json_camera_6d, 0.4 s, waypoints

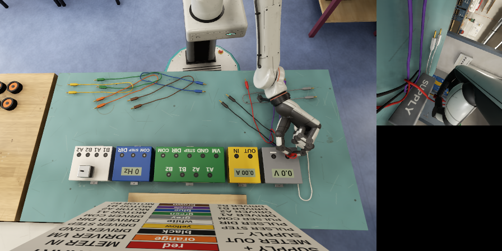R 364 109 676, -18 98 -2, 98 18 -8, 0, tips 25 52 155, 26 76 157, 10 64 89, -14 61 79, -32 60 72. Base. Camera 774, -5 -32 -95
{"arm": {"position": [0.364, 0.109, 0.676], "rotation": [0.071, 0.036, 0.997, 0.981, 0.178, -0.077], "gripper": 0.000, "thumb": [0.025, 0.052, 0.155], "index": [0.026, 0.076, 0.157], "middle": [0.010, 0.064, 0.089], "ring": [-0.014, 0.061, 0.079], "little": [-0.032, 0.060, 0.072]}, "base": [0.000, 0.000, 0.000]}

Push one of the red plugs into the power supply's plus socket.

{"arm": {"position": [0.364, 0.110, 0.680], "rotation": [0.071, 0.037, 0.997, 0.981, 0.178, -0.077], "gripper": 0.000, "thumb": [0.026, 0.058, 0.152], "index": [0.027, 0.071, 0.154], "middle": [0.009, 0.064, 0.089], "ring": [-0.015, 0.061, 0.079], "little": [-0.031, 0.060, 0.072]}, "base": [0.000, 0.000, 0.000]}
